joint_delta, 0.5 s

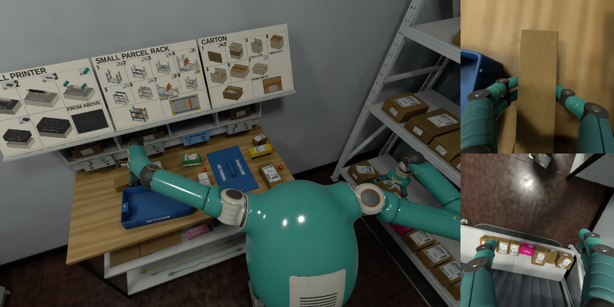R joints -42 64 65 130 -91 93 158, 199 -520 71, 0 0 -100, 87 50 0, 126, tips 0 -75 146, 12 74 147, -12 74 147. L joints 92 91 -92 53 -88 72 3, 467 732 39, -10 36 -93, 96 27 0, 50, tips 0 34 145, 12 -33 147, -12 -33 146. Torso joints 389. Base. Camera -365 265 1084, 67 -5 -74, -11 -99 -3

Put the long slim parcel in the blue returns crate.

Ri500500500m500500500 L509506503504495511498485t500471491i500523494m500523494
